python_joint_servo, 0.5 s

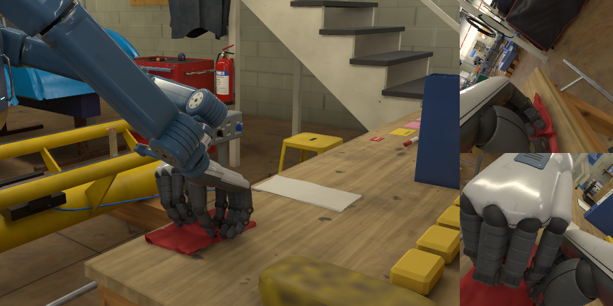R joints -56 137 13 94 13 17 88, 751 -398 880, 1 2 -100, 70 71 3, 0, tips 24 63 172, 30 82 177, 6 77 176, -17 77 173, -39 79 155. L joints 74 -5 -84 58 111 -62 -90, 689 -334 890, 17 -28 -95, 71 70 -8, 13, tips 21 -49 176, 30 -84 179, 6 -83 177, -18 -85 173, -40 -88 155. Torso joints 380. Camera 681 -1381 1345, 10 96 -28, 99 -11 -1
right.servo_j([-0.986, 2.384, 0.226, 1.637, 0.235, 0.303, 1.540])
right.gripper.move(0.000)
right.move_thumb(0.024, 0.063, 0.172)
right.move_index(0.030, 0.082, 0.177)
right.move_middle(0.006, 0.077, 0.176)
right.move_ring(-0.017, 0.077, 0.173)
right.move_little(-0.039, 0.079, 0.155)
left.servo_j([1.287, -0.091, -1.463, 1.006, 1.942, -1.087, -1.563])
left.gripper.move(0.013)
left.move_thumb(0.021, -0.049, 0.176)
left.move_index(0.030, -0.084, 0.179)
left.move_middle(0.006, -0.083, 0.177)
left.move_ring(-0.018, -0.085, 0.173)
left.move_little(-0.040, -0.088, 0.155)
torso.move(0.380)

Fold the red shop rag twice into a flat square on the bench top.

right.servo_j([-0.997, 2.388, 0.227, 1.634, 0.235, 0.301, 1.539])
right.move_thumb(0.025, 0.082, 0.164)
right.move_index(0.028, 0.067, 0.172)
right.move_middle(0.006, 0.073, 0.174)
right.move_ring(-0.017, 0.076, 0.173)
left.servo_j([1.306, -0.089, -1.495, 0.993, 1.998, -1.076, -1.598])
left.gripper.move(0.019)
left.move_thumb(0.021, -0.046, 0.176)
left.move_index(0.030, -0.086, 0.178)
left.move_middle(0.006, -0.086, 0.177)
left.move_ring(-0.018, -0.087, 0.173)
left.move_little(-0.040, -0.089, 0.155)
